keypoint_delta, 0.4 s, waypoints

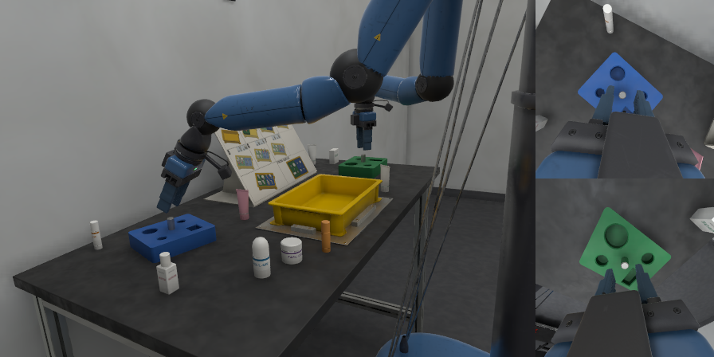R 331 291 1445, 0 100 0, -22 0 98, 38. L -245 285 891, -48 87 14, 30 1 95, 38. Base. Camera 1167, -2 26 96, 100 6 0

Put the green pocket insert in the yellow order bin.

R500505500 L501505500 B500500500
